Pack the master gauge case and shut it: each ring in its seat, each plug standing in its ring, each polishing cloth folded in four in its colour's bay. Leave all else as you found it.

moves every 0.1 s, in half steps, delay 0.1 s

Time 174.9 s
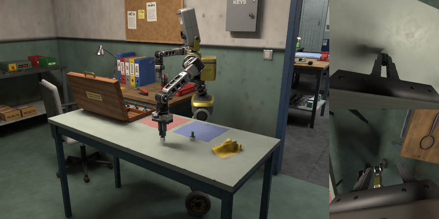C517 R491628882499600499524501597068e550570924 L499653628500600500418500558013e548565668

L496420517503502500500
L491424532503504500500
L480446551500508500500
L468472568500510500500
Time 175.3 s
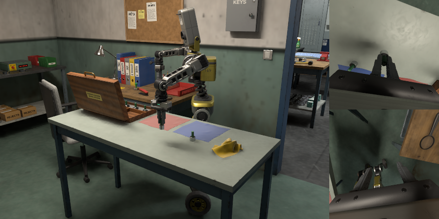C517 R491628882499600500524501597068e550571924 L496636635500600500420500560013e555559670

L463488576500512500500
L465494578500512500500
L466496582502512501500
L468498586503512500500
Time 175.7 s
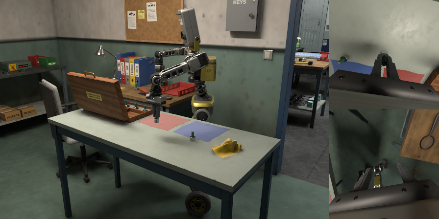C517 R491628882499600500524501597068e550571924 L488634652500600500426500567013e555557670

L467496585501512498500
L465496583500512500500
L467496585502514501500
L469496585502514501500
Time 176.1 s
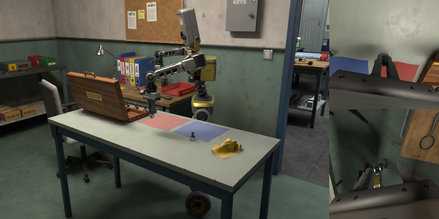C517 R491628882499600500524501597068e550571924 L481633671500600500433500574013e550559669

L471498586500512500500
L468498586500512500500
L465500583500512500500
L463502579500512500500
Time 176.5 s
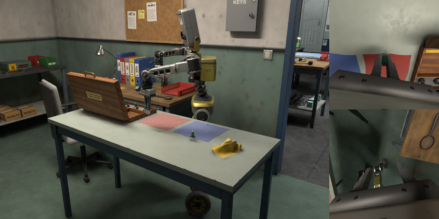C517 R491628882499600500524501597068e550571924 L475633687500600500439500579013e545563668

L463500579502512501500
L464498582503512500500
L466498582501514498500
L468496580500514500500e431548519
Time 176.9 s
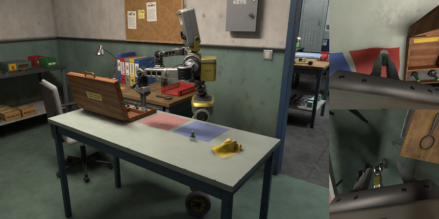C517 R491628882499600500524501597068e550571924 L466633707500600501448500586013e527578670

L468494580502512501500
L466494582502512501500
L466500582500512500500
L465500581500512500500
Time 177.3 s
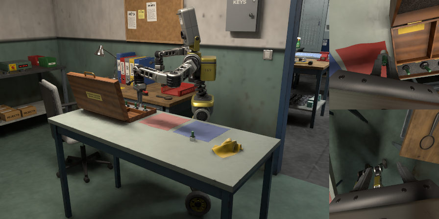C517 R491628882499600500524501597068e550570924 L458632725500600501456499590013e512588677

L470500575500510500500
L476500564500510500500
L482500551502508501500
L487498536502506501500
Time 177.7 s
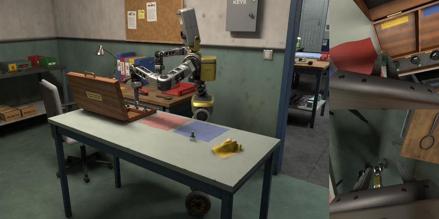C517 R491628882499600500524501597068e550570924 L453632739500600501463499593013e500593686

L494498519
hold
hold
B500500499
B500500492
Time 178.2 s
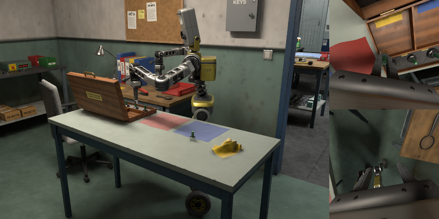C517 R491628882499600499524501597068e550570924 L452632742500600501465499593013e498594688

B500500479
R502500501 L500498503 B500500464
B500500450
L500498503 B500500440
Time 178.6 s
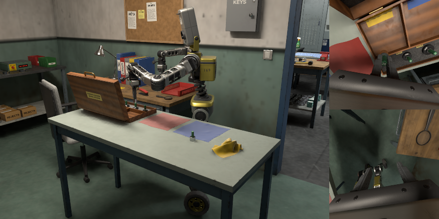C517 R500628890499600500534501594068e563571926 L447632754500600501474499597013e487594696

R502500501 L500500503 B500500433
B500500430
B500500431
B500500435
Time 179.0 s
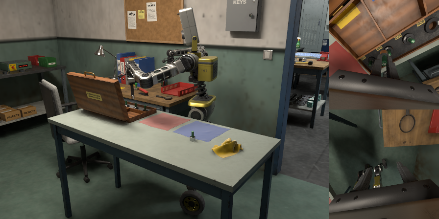C517 R519628901499600500551501586068e584571925 L442632777500600501492499600013e473594710

B500500442
B500500452
L498498499 B500500465
R498500499 B500500480
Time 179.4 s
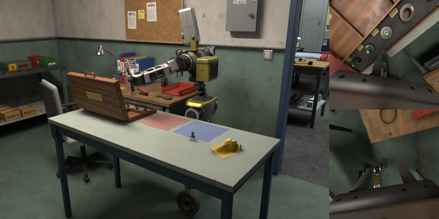C517 R539628907499600500565501576068e610571919 L441632799500600501510499599013e458594731

hold
R497500500 L500500497
hold
R500500500
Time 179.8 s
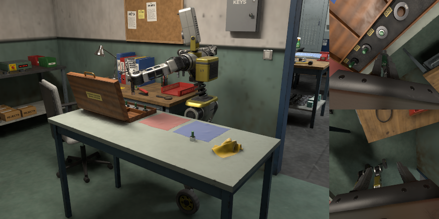C517 R539628908499600500566501575068e611571918 L440632800500600501511499599013e457594732

hold
hold
L485500505
L465502512
L447502518
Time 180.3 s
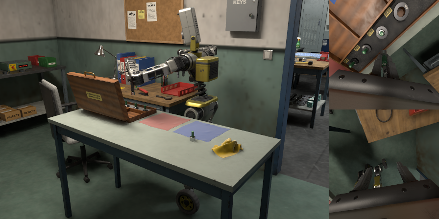C517 R539628908499600500566501575068e611571918 L438632801501600501511499599013e456594734

L436500522
L429498524
L427500524499500502500
L425500525
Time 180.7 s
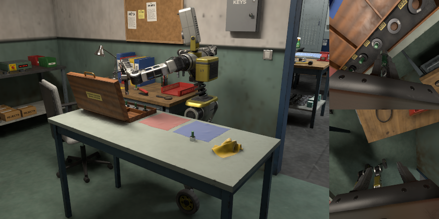C517 R539628908499600500566501575068e611571918 L424633806501600501511499599013e454594744

L430504526
L438512523
L450520521
L474526512500500503500
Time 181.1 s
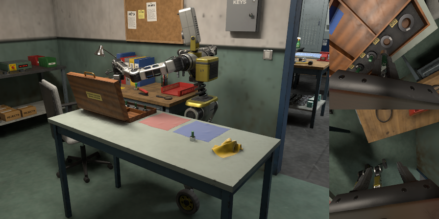C517 R539628908499600500566501575068e611571918 L409635811501600500511500599013e452592756

L495528503
L501518498
hold
hold
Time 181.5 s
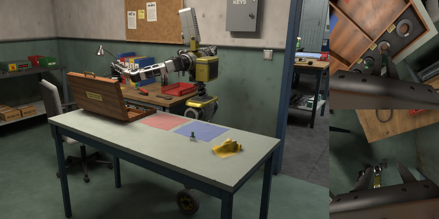C517 R539628908499600500566501575068e611571918 L408640812500600500511500599013e452594756

hold
L500506500
L499516502
L497526503
L497530503
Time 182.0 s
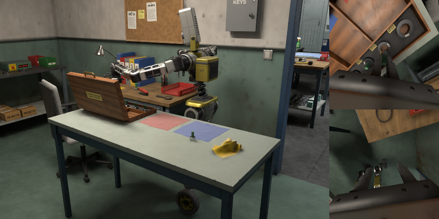C517 R539628908499600500566501575068e611571918 L407642812500600500511500599013e453595757

L499534502
L500532500
L502526501
L502516501
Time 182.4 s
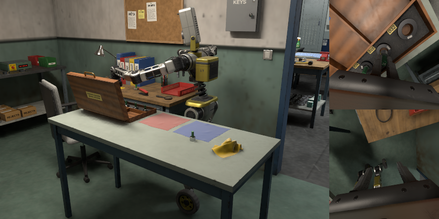C517 R539628908499600500566501575068e611571918 L407649812500600500511500599013e454598757

L500506503
hold
L500500500
hold
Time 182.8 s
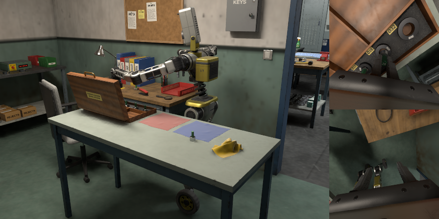C517 R539628908499600500566501575068e611571918 L407651813500600500511500599013e454598757

hold
L500500497
L498502496
L500504497
L501508498
L500510500
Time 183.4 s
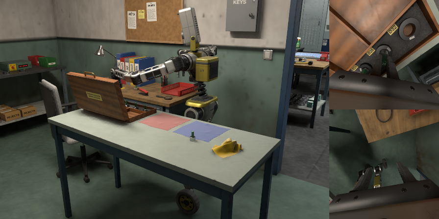C517 R539628908499600500566501575068e611571918 L407652812500600500511500599013e454599757

L500508500
L500506500
L500506500
L500508500
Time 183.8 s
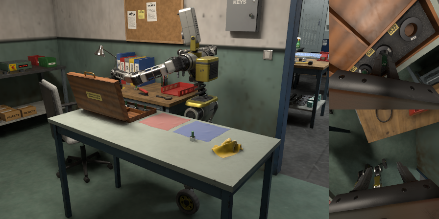C517 R539628908499600500566501575068e611571918 L407654812500600500511500599013e454600757

L500508500
L500508500
L500508500
L500508500
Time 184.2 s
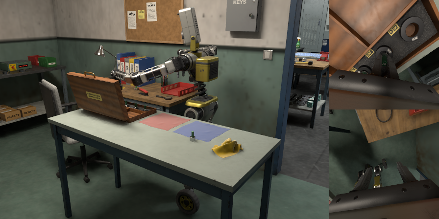C517 R539628908499600500566501575068e611571918 L407656812500600500511500599013e454600757

L500508500
L500510500
L500510500
L500506500
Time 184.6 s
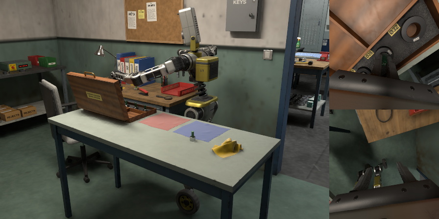C517 R539628908499600500566501575068e611570918 L407658812500600500511500599013e455601758

hold
hold
L500500500
hold
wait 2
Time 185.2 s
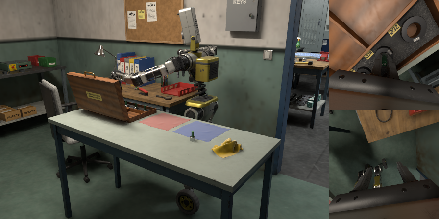C517 R539628908499600500566501575068e611571918 L407658812500600500511500599013e455601758

L500502500500500500520
hold
hold
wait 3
L500496500
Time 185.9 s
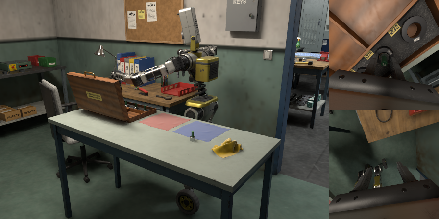C517 R539628908499600500566501575068e611571918 L407658812500600500511500599033e455601758

L500482500
L501466498
L503448497
L504432495
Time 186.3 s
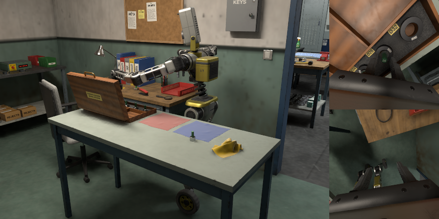C517 R539628908499600500566501575068e611571918 L407653812500600500511500599033e454600757

L512428486500498500500
L524436476500496500500
L535458462498496499500
L544482449498494499500
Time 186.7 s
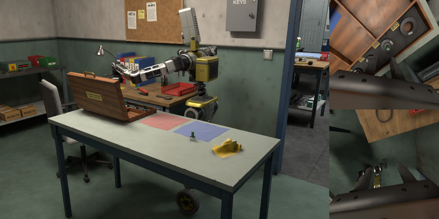C517 R539628908499600500566501575068e611571918 L412637807500600500509500600033e453595749

L550494442501492498500
L552498439501492498500e518494421
L552502439498494499500
L551504438498494499500
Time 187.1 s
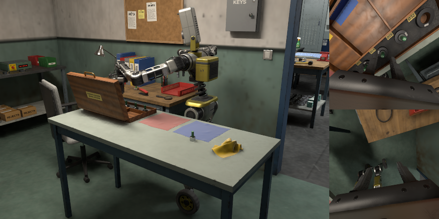C517 R539628908499600500566501575068e611570918 L422636795499600500504500600033e456595735

L555502436500492497500
L558498436500492497500
L558498436498494499500
L554498441500494500500
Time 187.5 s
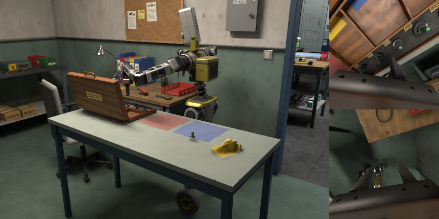C517 R539628908499600500566501575068e611570918 L436636780500600500498500600033e465590715

L549496447501494498500
L542496454501494498500
L534498463498494499500
L525500474498496499500
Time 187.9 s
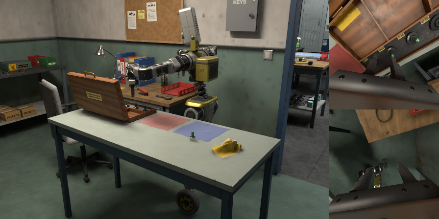C517 R539628908499600500566501575068e611570918 L445636770500600500493500600033e473580703

L512502486
hold
L500500500
hold
B500500501
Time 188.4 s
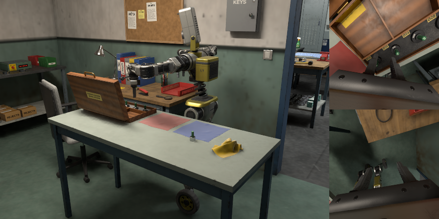C517 R539628908499600500566501575068e611570918 L447636768500600500493500600033e475578702

B500500507
B500500519
R498500499 L500500497 B500500534
B500500546
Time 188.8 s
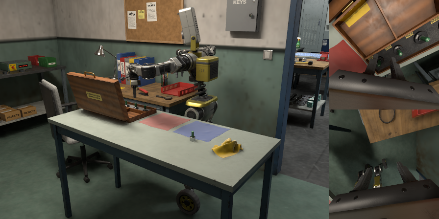C517 R533628906499600500562501579068e604570920 L448636761500600500487500599033e480578697

R498500499 B500500556
B500500565
L501500498 B500500571
R498500499 B500500573
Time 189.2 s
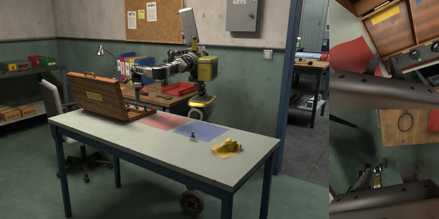C517 R512628897499600500545501589068e579570925 L457636739500600500468500595033e501577681

B500500572
B500500569
B500500564
B500500556
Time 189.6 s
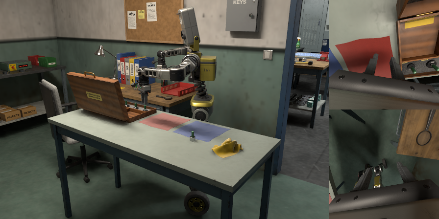C517 R491628883500600499525501597068e551570924 L472636716500600500449500586033e527577670

R502500501 B500500546
L499500502 B500500533
B500500520
R500500503 L499500502
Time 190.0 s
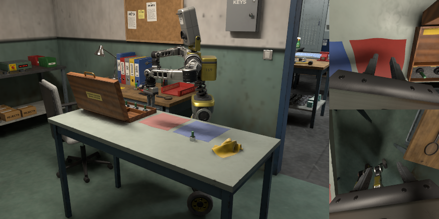C517 R483628874500600500515501599068e538570922 L480636707500600500440500580033e539577667

L499500502
hold
hold
hold
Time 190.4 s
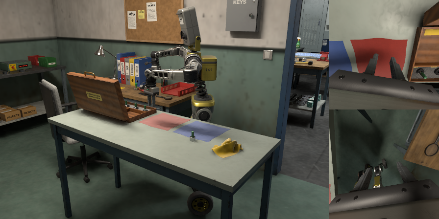C517 R483628874499600499515501599068e537570922 L481636707500600500440500580033e540578666

L515500486500496500500
L529500470500492500500
L541500456500490500500
L549502450500488500500
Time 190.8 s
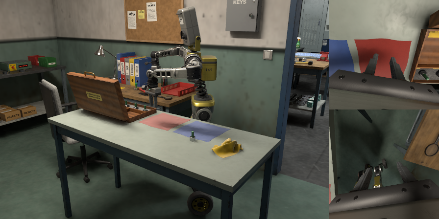C517 R483628874499600499515501599068e537570922 L486636701500600500436500577033e548570666

L554502444500486500500
L555500439500484500500
L555502439500484500500
L552504439500484500500
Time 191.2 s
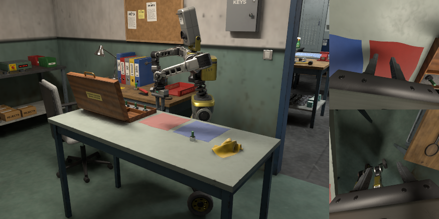C517 R483628874499600499515501599068e537570922 L498636688500600500428500569033e562554669

L552502437500484500500
L552500437500486500500
L553500435500486500500
L555500436500484500500e543484521
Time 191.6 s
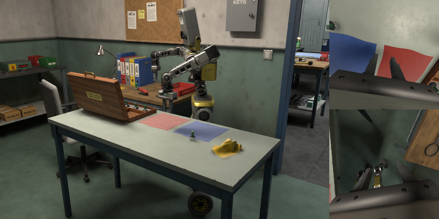C517 R482628874499600499515501599068e537570922 L510637674500600500420500560033e573546674

L553500435500484500500
L555502434498484499500
L559502435498484499500
L559502437500484500500
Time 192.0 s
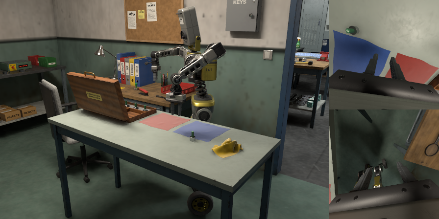C517 R482628874499600499515501599068e537570922 L521637661500600500414500551033e579544678

L561502439500486500500
L559504440500486500500
L558506442500484500500
L555508442498484499500
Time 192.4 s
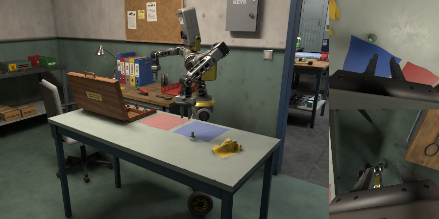C517 R482628874499600499515501599068e537570922 L535638647499600500408499539033e586544681

L543518450498488499500
L527530465500492500500
L512536484
L503534497
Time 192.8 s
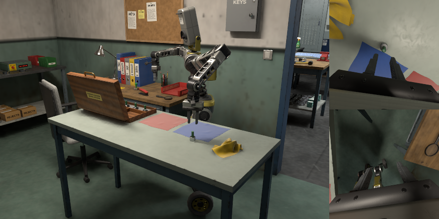C517 R482628874499600499515501599068e537570922 L542643639500600500406500533033e586547680

L500520500
hold
hold
hold
L498504499500494500500
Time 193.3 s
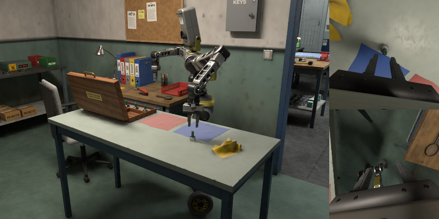C517 R482628874499600499515501599068e537570922 L542646639500600500406500533033e585549679

L498510499500488500500
L497518500500482500500
L498524499500478500500
L498530499500478500500
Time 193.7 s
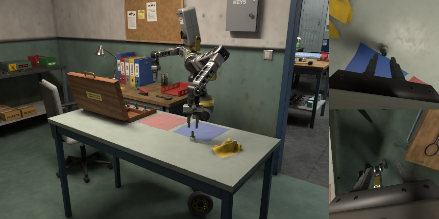C517 R482628874499600499515501599068e537570922 L542649639500600500403500523033e583550677

L497532500498480499500
L497532500498488499500
L497530500500496500500
L500524500
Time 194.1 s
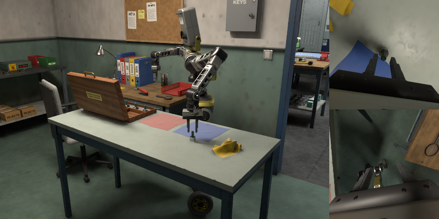C517 R482628874499600499515501599068e537570922 L541656638500600500401500511033e580553674

L500516500
L500508500500500500500
hold
hold
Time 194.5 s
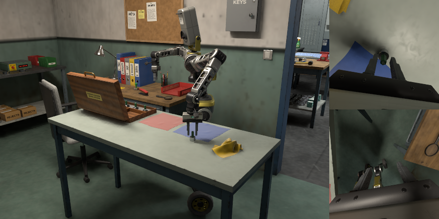C517 R482628874499600499515501599068e537570922 L541659638500600500401500511033e579554674

L500500500500500500487
hold
hold
hold
L500500500500500500493
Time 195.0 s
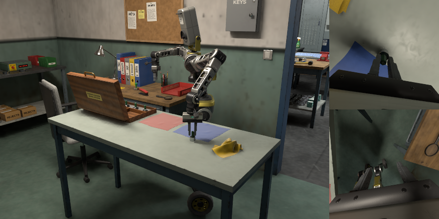C517 R482628874499600499515501599068e537570922 L541659638500600500401500511020e579554674

hold
L500500500500500500493
L500500500500500500493
L500500500500500500493
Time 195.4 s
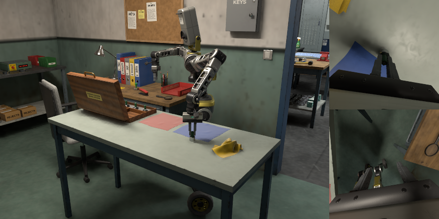C517 R482628874499600499515501599068e537570922 L541659638500600500401500511014e579554674

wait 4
L500480500
L502458501
L502438504
L500428506
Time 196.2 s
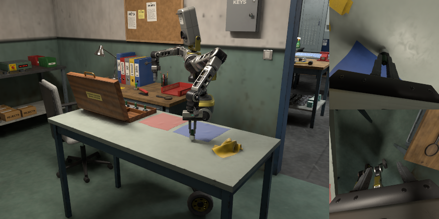C517 R482628874499600499515501599068e537570922 L541653639500600500401500511014e582550677

L491424511500502500500
L479424519500506500500
L463440534500510500500
L450462546502512501500e496488505
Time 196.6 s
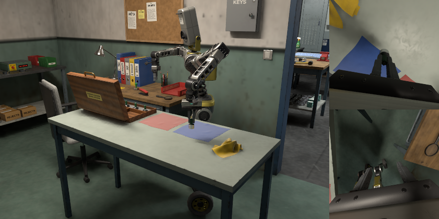C517 R482628874499600499515501599068e537570922 L538637642500600499401500514014e585542682

L443482551503516500500e488496495
L443494554500518500500e481498491
L442500558500516500500
L441500560500516500500
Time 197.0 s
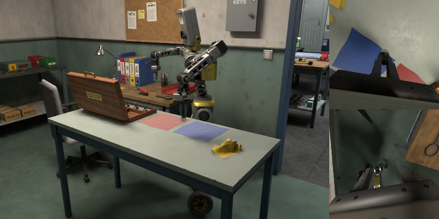C517 R482628874499600500515501599068e537570922 L526633653501600500403501526014e581542680

L438498557502518501500
L437496554502518501500
L440498557500516500500
L439500558500516500500
